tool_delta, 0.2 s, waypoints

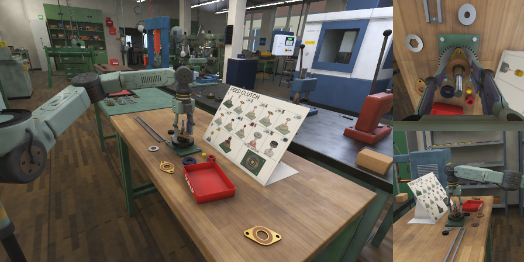R -47 360 831, 0 100 0, 84 0 54, 55. Base. Camera 1304, 1 39 92, 100 -4 0

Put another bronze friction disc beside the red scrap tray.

R500500459500500500494 B500500500
